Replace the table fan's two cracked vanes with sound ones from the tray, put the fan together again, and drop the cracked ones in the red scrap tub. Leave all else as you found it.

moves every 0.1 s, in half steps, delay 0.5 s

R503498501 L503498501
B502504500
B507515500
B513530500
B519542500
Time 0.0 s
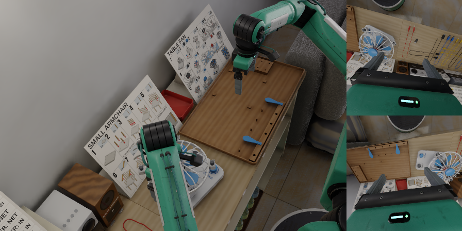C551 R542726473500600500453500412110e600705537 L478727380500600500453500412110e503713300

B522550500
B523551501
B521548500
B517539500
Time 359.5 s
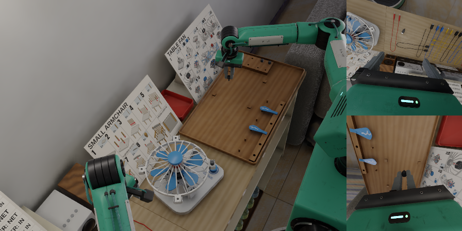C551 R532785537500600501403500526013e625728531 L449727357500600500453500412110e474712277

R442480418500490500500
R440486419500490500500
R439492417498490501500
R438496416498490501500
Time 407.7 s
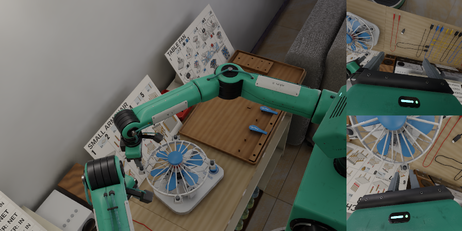C551 R446772430500600501503501400027e529722472 L449727357500600500453500412110e474712277

R577492567500510500500
R581498565500510500496
R583504561499510498500
R585514555499514498500
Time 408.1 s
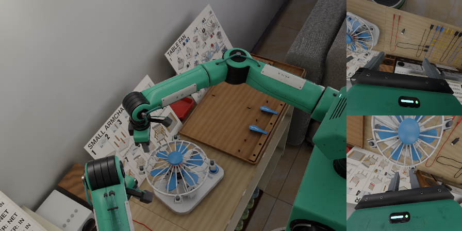C551 R458763441500600500499500400027e539716488 L449727357500600500453500412110e474712277

R586520550499516498500
R589524546501516497500
R590524545501516497500
R591526543500516500503
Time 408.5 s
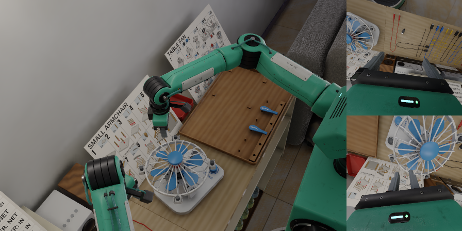C551 R474763455499600499491499400026e553717504 L449727357500600500453500412110e474712277

R590526541500516500500e583512545
R591528543499516498497
R590526545499516498500
R590528545499516498500
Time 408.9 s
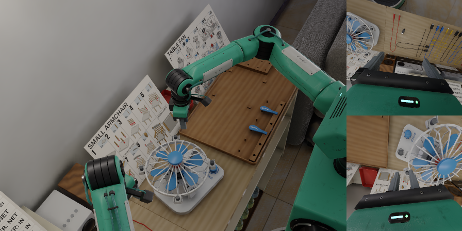C551 R492767465500600500480500402026e569720517 L449727357500600500453500412110e474712277

R591528543500516500500
R592528540500516500500
R590530536499514498500e594512515
R587536531499514498500
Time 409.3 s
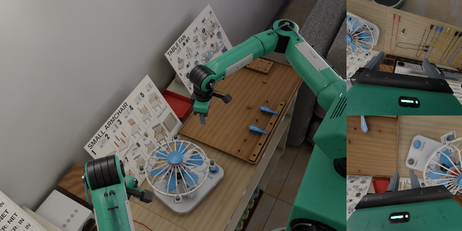C551 R510773474499600500469499405025e589723526 L449727357500600500453500412110e474712277

R586544525502514499500
R584552519502512499500
R581556516500512500500
R581558513500512500500
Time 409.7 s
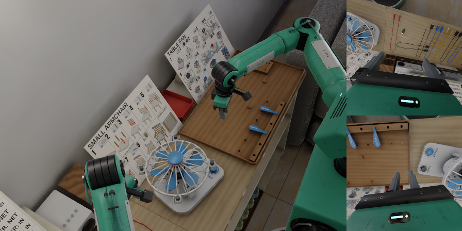C551 R527779482499600499459499409025e605726530 L449727357500600500453500412110e474712277

R581556513500512500500
R580554512499510498500
R578554511500510500500
R567552508500510500500
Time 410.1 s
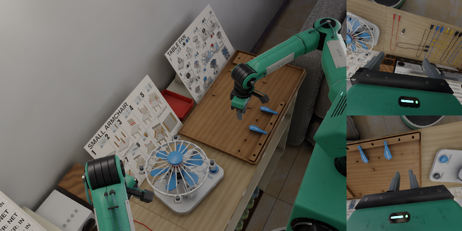C551 R547791487499600500449499414025e629730531 L449727357500600500453500412110e474712277

R551548505500508500500
R532546503
R515546503500502500500
R505542501
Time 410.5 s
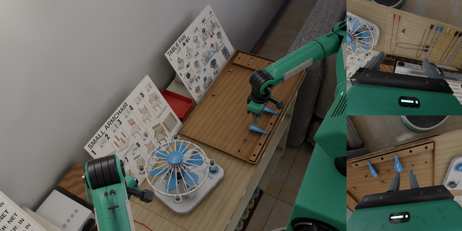C551 R564803490500600499443499418025e648733527 L449727357500600500453500412110e474712277

R502534499
R501524497
R502516499
hold
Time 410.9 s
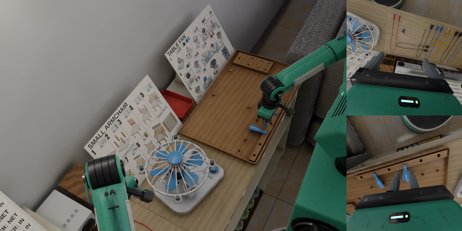C551 R571813491499600499440499420025e655734525 L449727357500600500453500412110e474712277

hold
hold
hold
R501500497
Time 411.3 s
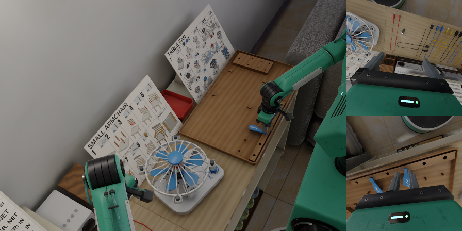C551 R571819491500600499439499420025e653735526 L449727357500600500453500412110e474712277

R498500497
hold
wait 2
R501502497
R499506498502500499500
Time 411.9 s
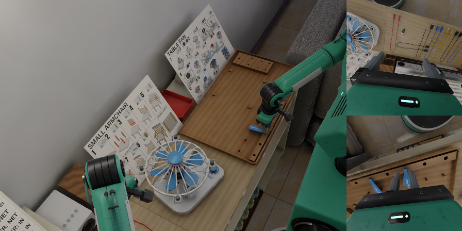C551 R571820491500600499439499420025e652735526 L449727357500600500453500412110e474712277

R498512497
R498516497
R499516498
R499516498
R499512498
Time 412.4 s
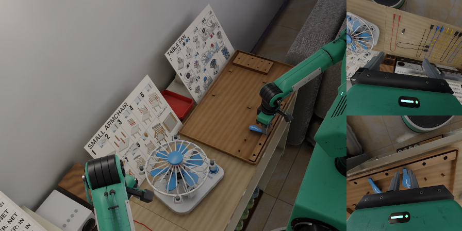C551 R571820491500600499439499420025e651735526 L449727357500600500453500412110e474712277

R501508497
R502504499
hold
hold
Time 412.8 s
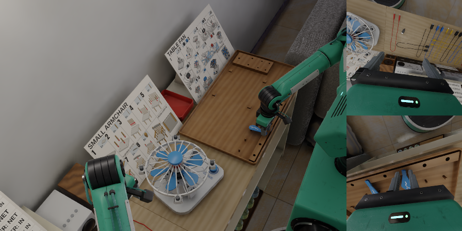C551 R570824491500600500439500420025e649737527 L449727357500600500453500412110e474712277

hold
R502498499500498500495
R504498500
R504498500500500500494
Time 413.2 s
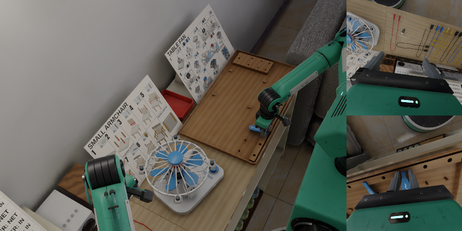C551 R570826491500600500439500420025e649737527 L449727357500600500453500412110e474712277

R502498499500500500494
R501498497500500500494
R502498499502500499495
hold
hold
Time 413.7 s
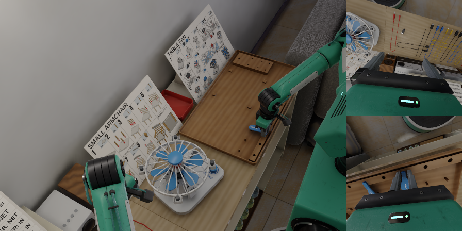C551 R570826491500600500440500420017e649737527 L449727357500600500453500412110e474712277

R502498499501500502496
hold
hold
hold
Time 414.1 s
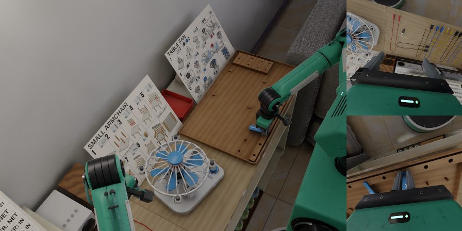C551 R570826491501600500440501420011e649737527 L449727357500600500453500412110e474712277

hold
hold
hold
R500496500
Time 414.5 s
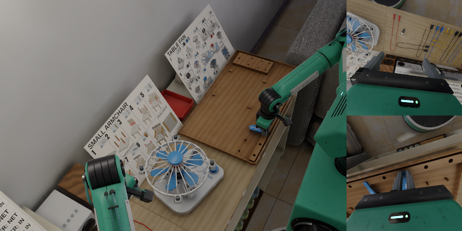C551 R570826491500600501440500420011e649737527 L449727357500600500453500412110e474712277

R502492499
R502488499
R502484499
R502478499
R502474499
R502474499
R502478499
R502486499
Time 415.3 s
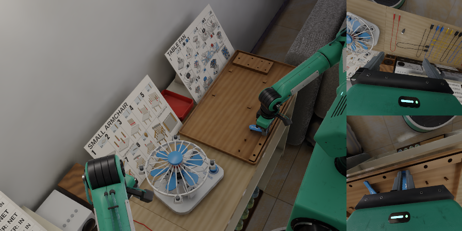C551 R570824491500600501440500420011e650737527 L449727357500600500453500412110e474712277

R500492500
hold
hold
hold
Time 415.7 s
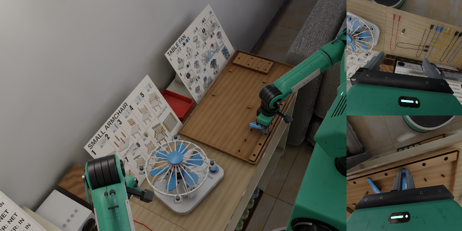C551 R570819491500600501440501420011e651735526 L449727357500600500453500412110e474712277

R497492499
R492486502
R482476505
R475468509
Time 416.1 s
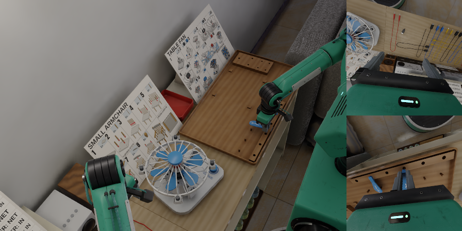C551 R570818491500600501440501420011e652735526 L449727357500600500453500412110e474712277

R461468516502500503500
R443474521504498507500e461494513
R424482527508496514500
R410490535513496518500
R403494537514496520500
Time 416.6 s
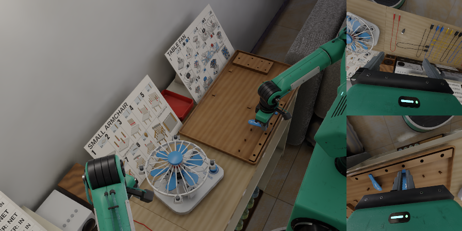C551 R567815492500600501440501420011e650735527 L449727357500600500453500412110e474712277

R401494536512496521500e437500511
R402494538512494521500
R403492539514494520500
R403492539514496520500
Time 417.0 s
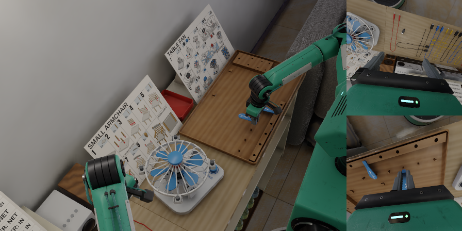C551 R556810496495600504441500419011e643734529 L449727357500600500453500412110e474712277

R403492539515496522500
R404492538513494523500
R404492538512494521500
R410496535511496519500
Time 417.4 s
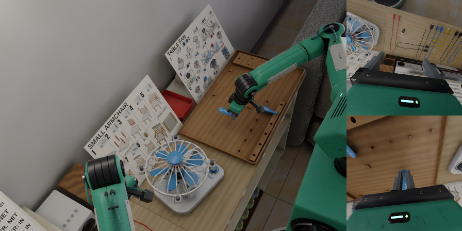C551 R535810504481597512444499417011e630735531 L449727357500600500453500412110e474712277

R417500531511496515500
R429506529508498509500e443506493
R439510526
R450510522
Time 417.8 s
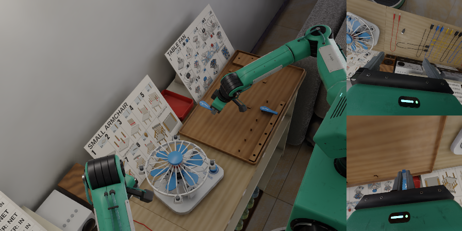C551 R512808514465591520448499415011e616738531 L449727357500600500453500412110e474712277

R457510518
R465508515
R475506512
R482504508
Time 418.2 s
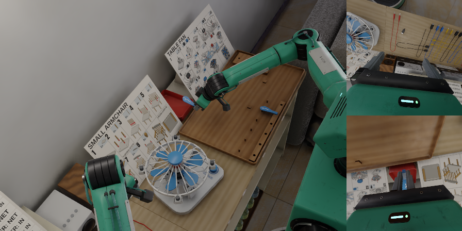C551 R494809521457587525449500414011e605739530 L449727357500600500453500412110e474712277

R490502506
hold
R500498500
hold
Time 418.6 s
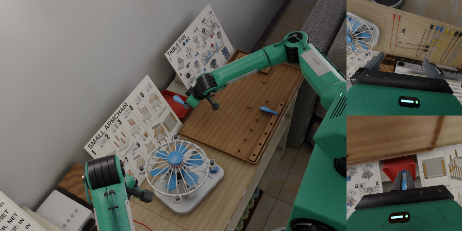C551 R485811524457587525449500414011e598741528 L449727357500600500453500412110e474712277

hold
R500502500
R497506502
R493514504
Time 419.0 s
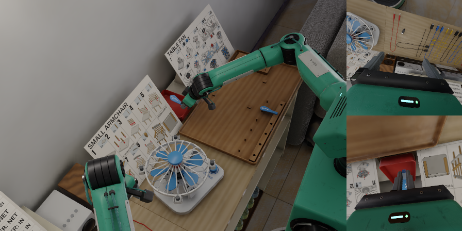C551 R483812526457587525449500414011e596741528 L449727357500600500453500412110e474712277

R490520506
R484528509
R483532510
R484530509
R486524508
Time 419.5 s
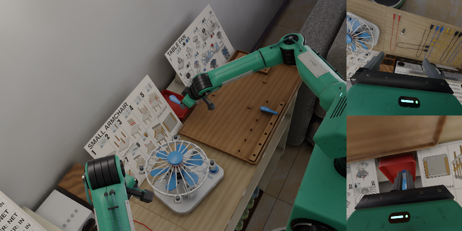C551 R482814526457587525449500414011e595742527 L449727357500600500453500412110e474712277

R491516505
R495508503
R499502503
hold
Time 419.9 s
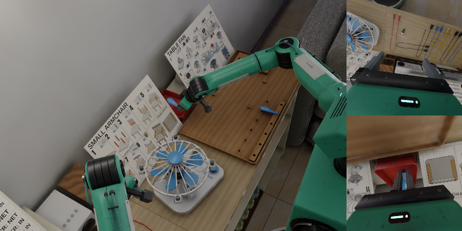C551 R479820528457587525449500414011e592744526 L449727357500600500453500412110e474712277

hold
hold
R502498499500500500519
hold
